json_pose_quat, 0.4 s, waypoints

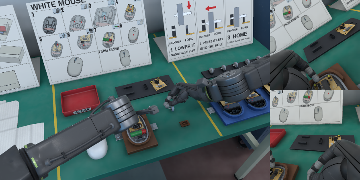R 451 -37 67, 6 75 -66, 96 -23 -17, 0, tips 12 36 104, 15 43 105, 5 38 53, -9 36 47, -18 35 43. L 477 80 44, -3 -21 -98, -98 18 -1, 7, tips 13 -25 104, 13 -53 105, 5 -36 63, -8 -34 56, -18 -33 50. Camera 123 236 596, 60 -30 -74, -47 -88 -3
{"right": {"position": [0.451, -0.037, 0.067], "rotation": [0.313, -0.737, -0.535, -0.270], "gripper": 0.000, "thumb": [0.012, 0.036, 0.104], "index": [0.015, 0.043, 0.105], "middle": [0.005, 0.038, 0.053], "ring": [-0.009, 0.036, 0.047], "little": [-0.018, 0.035, 0.043]}, "left": {"position": [0.477, 0.080, 0.044], "rotation": [0.077, 0.637, -0.764, 0.072], "gripper": 0.007, "thumb": [0.013, -0.025, 0.104], "index": [0.013, -0.053, 0.105], "middle": [0.005, -0.036, 0.063], "ring": [-0.008, -0.034, 0.056], "little": [-0.018, -0.033, 0.050]}}

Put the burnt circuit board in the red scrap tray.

{"right": {"thumb": [0.014, 0.048, 0.100], "index": [0.016, 0.032, 0.101], "middle": [0.005, 0.037, 0.053], "little": [-0.017, 0.034, 0.043]}, "left": {"position": [0.477, 0.081, 0.039], "index": [0.012, -0.054, 0.105], "ring": [-0.009, -0.034, 0.055], "little": [-0.018, -0.034, 0.050]}}
